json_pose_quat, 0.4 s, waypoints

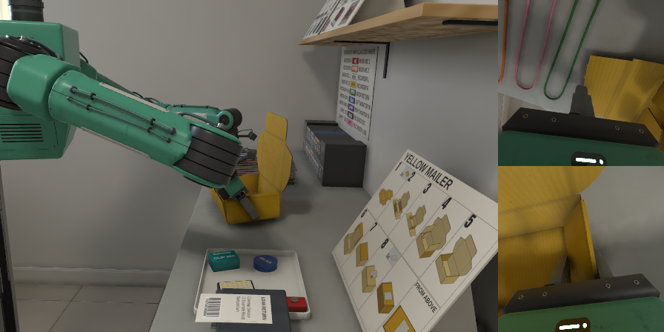R 598 -73 35, 57 -1 -82, -3 -100 0, 44. L 614 283 34, 0 1 -100, -3 -100 -1, 0. Base. Camera 278 -1143 457, 27 93 -25, 96 -27 3
{"right": {"position": [0.598, -0.073, 0.035], "rotation": [0.004, 0.954, -0.012, 0.300], "gripper": 0.044}, "left": {"position": [0.614, 0.283, 0.034], "rotation": [0.003, -1.000, 0.015, -0.001], "gripper": 0.000}, "base": [0.000, 0.000, 0.000]}

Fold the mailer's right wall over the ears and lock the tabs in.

{"right": {"position": [0.597, -0.074, 0.034], "rotation": [0.003, 0.954, -0.013, 0.300], "gripper": 0.041}, "left": {"position": [0.612, 0.283, 0.033], "gripper": 0.002}}
